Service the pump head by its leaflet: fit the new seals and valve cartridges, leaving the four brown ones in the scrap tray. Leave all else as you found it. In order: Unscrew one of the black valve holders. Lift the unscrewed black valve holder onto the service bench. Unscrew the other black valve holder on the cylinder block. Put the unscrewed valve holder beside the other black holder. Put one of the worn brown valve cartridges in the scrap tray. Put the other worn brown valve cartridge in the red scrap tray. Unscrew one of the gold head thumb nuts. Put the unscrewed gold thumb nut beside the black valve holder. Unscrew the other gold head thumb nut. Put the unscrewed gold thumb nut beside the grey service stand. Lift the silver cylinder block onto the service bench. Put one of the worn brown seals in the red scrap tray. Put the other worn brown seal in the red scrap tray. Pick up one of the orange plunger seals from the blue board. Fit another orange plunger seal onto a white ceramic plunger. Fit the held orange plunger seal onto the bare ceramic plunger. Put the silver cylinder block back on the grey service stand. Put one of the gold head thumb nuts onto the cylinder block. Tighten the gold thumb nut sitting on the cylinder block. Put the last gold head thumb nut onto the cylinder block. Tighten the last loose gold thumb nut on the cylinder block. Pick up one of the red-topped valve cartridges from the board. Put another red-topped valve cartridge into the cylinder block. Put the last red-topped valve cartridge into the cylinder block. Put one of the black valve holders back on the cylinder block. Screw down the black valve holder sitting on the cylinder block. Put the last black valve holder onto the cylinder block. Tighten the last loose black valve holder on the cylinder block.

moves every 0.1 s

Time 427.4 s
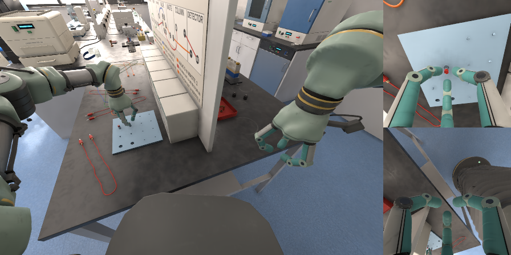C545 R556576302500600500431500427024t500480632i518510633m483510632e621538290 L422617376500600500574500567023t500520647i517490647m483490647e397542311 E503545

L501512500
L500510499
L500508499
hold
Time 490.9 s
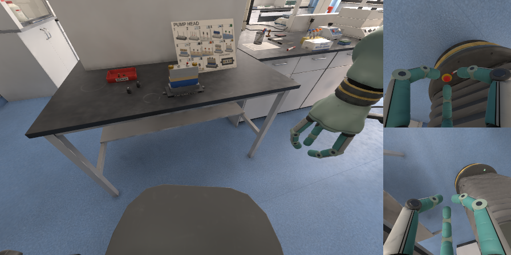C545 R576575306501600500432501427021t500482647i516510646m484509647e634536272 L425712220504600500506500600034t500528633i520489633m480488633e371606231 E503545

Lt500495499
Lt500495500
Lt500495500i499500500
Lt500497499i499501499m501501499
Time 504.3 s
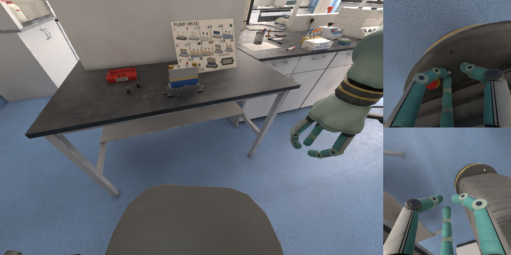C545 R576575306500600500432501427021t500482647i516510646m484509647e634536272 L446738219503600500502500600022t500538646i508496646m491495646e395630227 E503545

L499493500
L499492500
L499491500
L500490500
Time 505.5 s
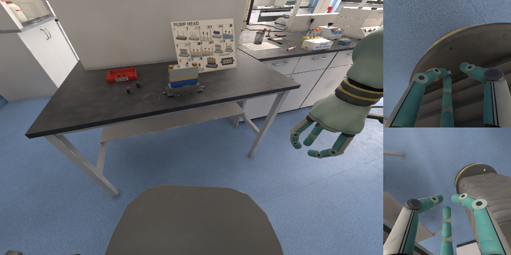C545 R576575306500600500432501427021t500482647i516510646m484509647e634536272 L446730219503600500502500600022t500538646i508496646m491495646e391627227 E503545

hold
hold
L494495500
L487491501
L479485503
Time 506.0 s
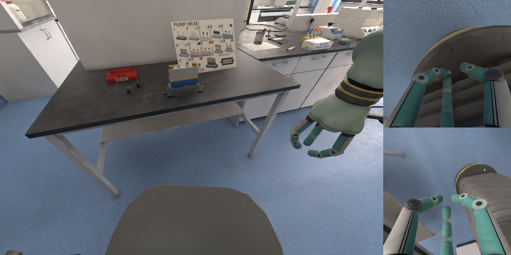C545 R576575306500600500432501427021t500482647i516510646m484509647e634536272 L444729219503600500502500600022t500538646i508496646m491495646e389625227 E503545

L474481505500499500500
L471477508500497502500
L470475511500496503500
L469474514501495503500
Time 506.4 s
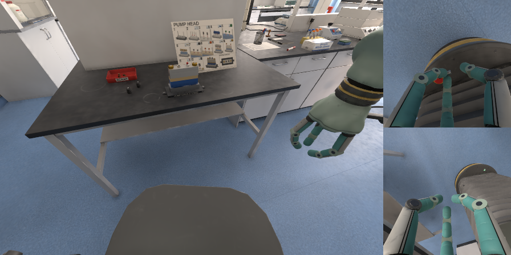C545 R576575306501600500432501427021t500482647i516510646m484509647e634536272 L435722222501600500499500600022t500538646i508496646m491495646e382619228 E503545

L469473516501493502500
L471473520500491501500
L473472524500489500500
L476470530500486500500
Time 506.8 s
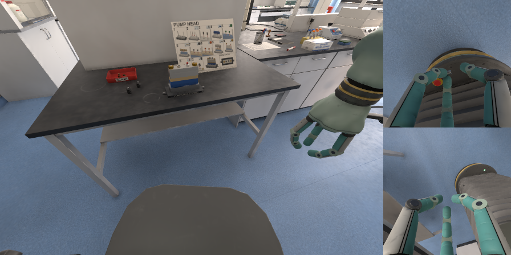C545 R576575306501600500432501427021t500482647i516510646m484509647e634536272 L426713229499600500489500599022t500538646i508496646m491495646e374610231 E503545

L479469534500483500500
L481469539500480500500
L483470542500478500500
L486471545500477500500
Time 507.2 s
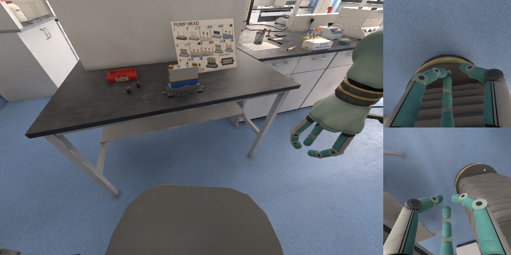C545 R576575306501600500432501427021t500482647i516510646m484509647e634536272 L419703241499600500467500595022t500538646i508496646m491495646e367600236 E503545

L489473546500476500500
L492475547500475500500
L494476547500475500500
L495476546500475500500
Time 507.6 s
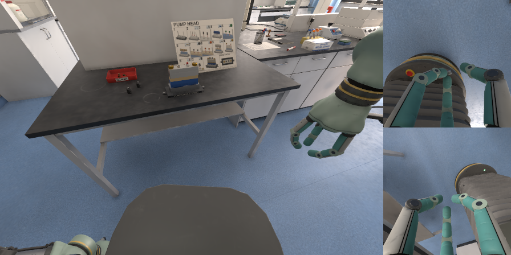C545 R576575306501600500432501427021t500482647i516510646m484509647e634536272 L417696257499600499443500582022t500538646i508496646m491495646e364594241 E503545

L497476545501475500500
L497476545501475500500
L498475545500475500500
L499475545500475500500
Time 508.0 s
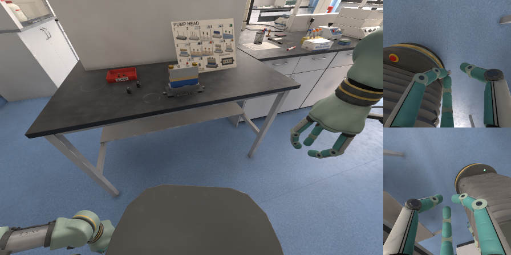C545 R576575306501600500432501427021t500482647i516510646m484509647e634536272 L416688271500600500422500563022t500538646i508496646m491495646e363590246 E503545

L500474543500475500500
L502473542500475500500
L503471541500475500500
L505469540500475500500
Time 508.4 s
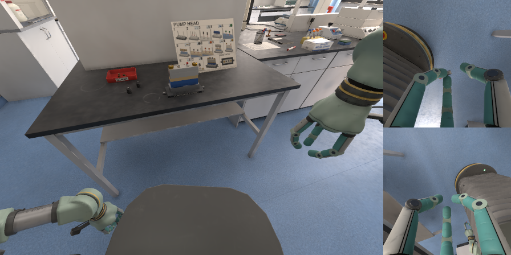C545 R576575306501600500432501427021t500482647i516510646m484509647e634536272 L416679285500600499408500539022t500538646i508496646m491495646e363589251 E503545

L507468539500475500500
L510467537500475500500
L512466535500475500500
L514465533500475500500
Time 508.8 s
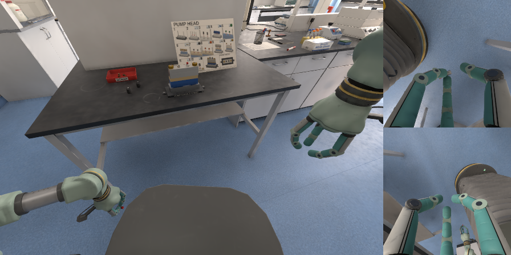C545 R576575305501600500432501427021t500482647i516510646m484509647e634536272 L419669297500600499401500511022t500538646i508496646m491495646e364589257 E503545

L515464532500475500500
L516463531500475500500
L516463530500475500500
L517461529500475500500
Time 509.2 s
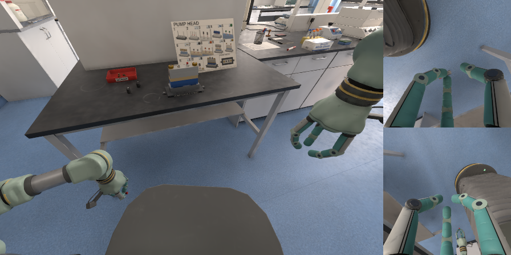C545 R576575305501600500432501427021t500482647i516510646m484509647e634536272 L424658307500600499401500483022t500538646i508496646m491495646e367589266 E503545

L518460528500475500500
L520459528500475500500
L521459528500475500500
L521459528500475500500
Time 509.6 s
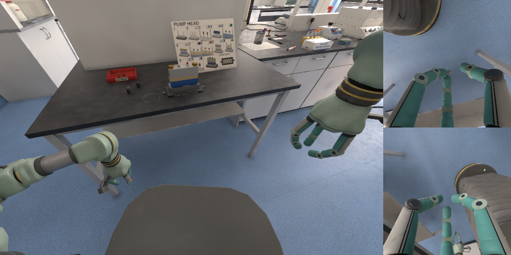C545 R576575305501600500432501427021t500482647i516510646m484509647e634536272 L431645316501600499410500457022t500538646i508496646m491495646e371587276 E503545

L521459527500475500500
L521459525500475500500
L521459524500474500500
L520458523500474501500
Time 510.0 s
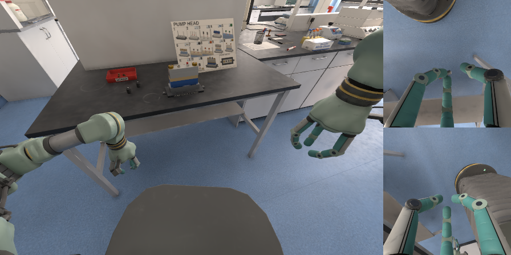C545 R576575305501600500432501427021t500482647i516510646m484509647e634536271 L437632325501600499426500433022t500538646i508496646m491495646e376581288 E503545

L520458522500475500500
L520457521500475500500
L519456521500475500500
L518454519500475500500e518467526
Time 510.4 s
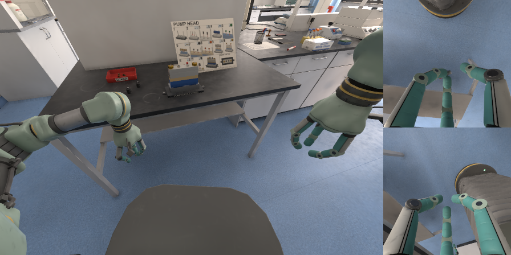C545 R576575305501600500432501427021t500482647i516510646m484509647e634536271 L444619332501600499447500415022t500538646i508496646m491495646e381571298 E503545

L517453518500475500500
L517452515500475500500
L518452514500475500500
L518455511500476500500
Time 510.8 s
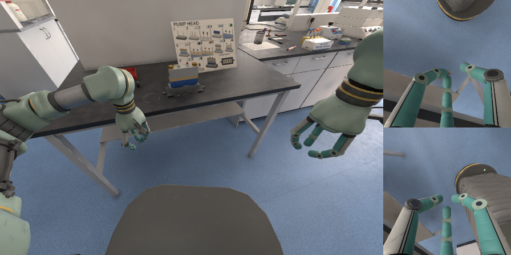C545 R576575305501600500432501427021t500482647i516510646m484509647e634536271 L449604337501600499473499404022t500538646i508496646m491495646e387558305 E503545

L516459509501478500500
L513467506501482500500
L509474505500487500500
L505484502500492500500
